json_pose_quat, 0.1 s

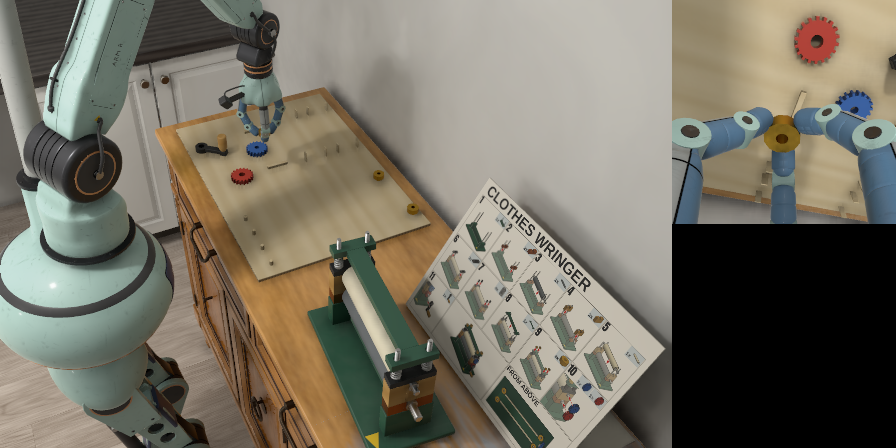R 401 190 140, 1 1 -100, 24 97 1, 19, tips 0 -18 146, 14 8 145, -16 9 145. Base. Camera -50 -1070 1061, 33 67 -67, 90 -44 1
{"arm": {"position": [0.401, 0.190, 0.140], "rotation": [0.005, 0.120, 0.993, 0.004], "gripper": 0.019, "thumb": [0.000, -0.018, 0.146], "index": [0.014, 0.008, 0.145], "middle": [-0.016, 0.009, 0.145]}, "base": [0.000, 0.000, 0.000]}

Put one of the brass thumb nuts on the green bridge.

{"arm": {"position": [0.385, 0.130, 0.160], "rotation": [0.003, 0.098, 0.995, 0.000], "gripper": 0.004, "thumb": [0.000, -0.006, 0.140], "index": [0.000, 0.001, 0.137], "middle": [-0.001, 0.000, 0.137]}}
